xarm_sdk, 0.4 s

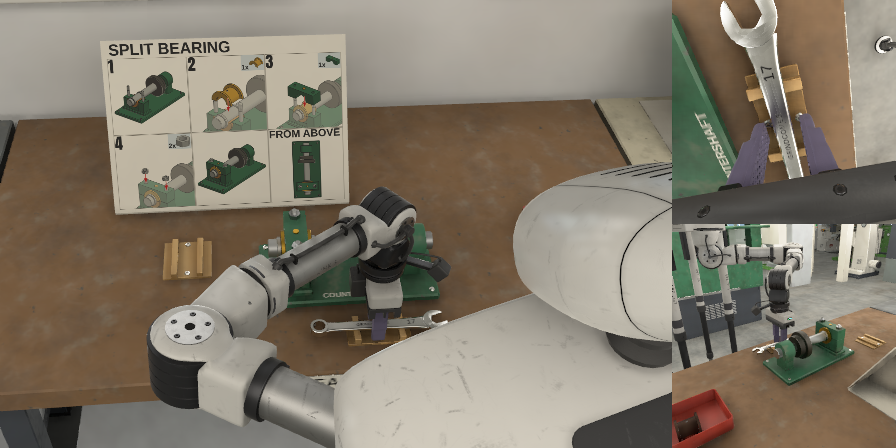R 672 -73 905, 0 0 -100, -96 30 0, 32. Camera -80 343 1908, 67 -30 -68, -39 -92 3
arm.set_servo_cartesian([671.9, -72.6, 904.6, 179.9, -0.1, -107.2])
arm.set_gripper_position(247)

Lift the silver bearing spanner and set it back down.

arm.set_servo_cartesian([671.0, -72.9, 931.3, 179.9, -0.1, -107.3])
